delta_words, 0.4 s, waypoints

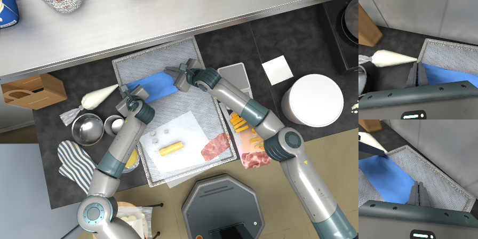R -61 935 321, -63 68 38, 52 0 85, 4. L -257 928 235, -47 72 51, 73 0 68, 4. Camera 965, -1 99 11, 100 1 0

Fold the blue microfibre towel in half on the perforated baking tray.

R right 0 tipaway 0 open 29 L left 1 down 1 tipaway 0 open 23
